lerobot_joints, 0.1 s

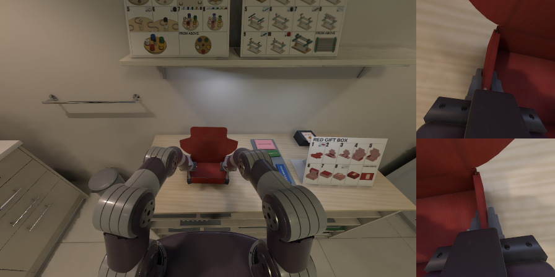R joints -11 26 68 56 -61 9 70, 542 -126 27, 45 -5 -89, -2 -100 4, 15. L joints -11 29 62 60 -58 5 66, 546 113 25, 44 -1 -90, -2 -100 0, 18. Torso joints 702. Base. Camera 19 -1 802, 72 0 -69, -1 -100 0
{"right_j1.pos": -10.8, "right_j2.pos": 25.8, "right_j3.pos": 68.4, "right_j4.pos": 55.8, "right_j5.pos": -60.6, "right_j6.pos": 8.5, "right_j7.pos": 69.7, "right_grip.pos": 16, "left_j1.pos": -10.8, "left_j2.pos": 29.3, "left_j3.pos": 62.1, "left_j4.pos": 59.9, "left_j5.pos": -57.8, "left_j6.pos": 5.1, "left_j7.pos": 66.5, "left_grip.pos": 19, "t1.pos": 701.6, "forward.pos": 0.0, "left.pos": 0.0, "turn_left.pos": 0.0}

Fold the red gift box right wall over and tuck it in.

{"right_j1.pos": -11.5, "right_j2.pos": 27.7, "right_j3.pos": 72.9, "right_j4.pos": 48.9, "right_j5.pos": -63.3, "right_j6.pos": 10.3, "right_j7.pos": 71.7, "right_grip.pos": 30, "left_j1.pos": -10.9, "left_j2.pos": 28.1, "left_j3.pos": 66.8, "left_j4.pos": 55.5, "left_j5.pos": -59.2, "left_j6.pos": 5.3, "left_j7.pos": 67.8, "left_grip.pos": 19, "t1.pos": 699.4, "forward.pos": 0.0, "left.pos": 0.0, "turn_left.pos": 0.0}
